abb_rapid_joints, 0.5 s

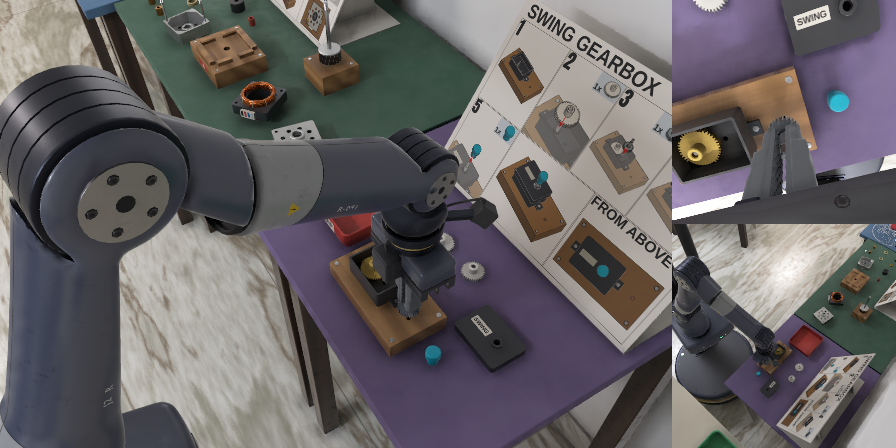R joints -20 33 86 0 62 9, 485 158 896, 0 0 -100, 19 -98 0, 6. Torso joints 430. Camera 296 -266 1564, 15 65 -75, 95 -30 -7
MoveAbsJ [-20.3,32.9,85.7,0.1,61.6,9.3], vmax, fine, tool0;
g_MoveTo 6.4;
Set_torso [430.0];

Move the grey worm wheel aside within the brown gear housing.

MoveAbsJ [-20.3,33.2,85.8,0.1,61.1,9.2], vmax, fine, tool0;
g_MoveTo 0.2;
